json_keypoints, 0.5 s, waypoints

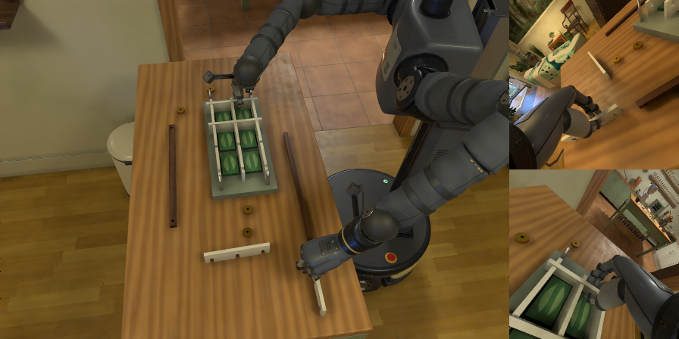R 541 79 61, 0 0 -100, 28 -96 0, 19, tips 15 30 125, 24 63 126, 6 64 125, -10 40 66, -22 39 60. L 286 584 40, 0 1 -100, -96 -27 0, 3, tips 15 -37 125, 23 -55 126, 6 -55 125, -10 -43 56, -22 -42 51. Base. Camera 365 1006 930, 9 -61 -79, -99 -14 0
{"right": {"points": [541.8, 78.7, 181.1, 536.1, 97.2, 61.1, 546.8, 60.1, 61.0], "thumb": [15.3, 30.0, 124.8], "index": [23.9, 63.1, 125.7], "middle": [6.3, 64.2, 125.3], "ring": [-9.9, 40.4, 66.4], "little": [-21.5, 39.0, 60.0]}, "left": {"points": [285.6, 583.2, 159.8, 274.4, 581.0, 39.8, 296.9, 587.2, 39.8], "thumb": [14.9, -36.9, 124.5], "index": [23.4, -55.2, 125.7], "middle": [6.4, -55.3, 125.0], "ring": [-10.2, -42.7, 56.2], "little": [-22.2, -42.2, 51.0]}, "base": [0.0, 0.0, 0.000]}

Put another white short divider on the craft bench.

{"right": {"points": [541.5, 77.2, 180.2, 539.0, 87.5, 60.2, 544.4, 68.2, 60.1], "thumb": [15.4, 39.3, 124.8], "index": [23.8, 53.6, 125.7], "middle": [6.3, 54.6, 125.3], "ring": [-9.8, 40.0, 65.6], "little": [-21.3, 39.1, 60.1]}, "left": {"points": [284.8, 584.4, 177.7, 265.0, 578.7, 57.7, 305.3, 589.6, 57.8], "thumb": [15.1, -27.6, 124.7], "index": [23.5, -65.7, 125.8], "middle": [6.4, -65.7, 125.1], "ring": [-10.2, -42.2, 59.1], "little": [-21.7, -40.7, 53.5]}}
